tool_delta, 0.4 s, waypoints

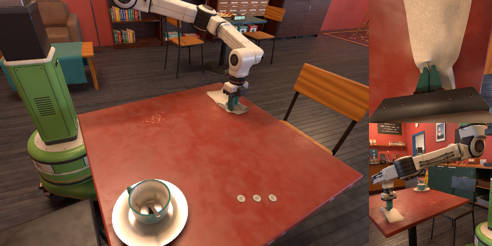R 231 495 803, 1 100 0, 87 -1 49, 7. Camera 1249, 2 59 81, 100 -3 0

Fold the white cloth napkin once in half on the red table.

R500498500500500500499
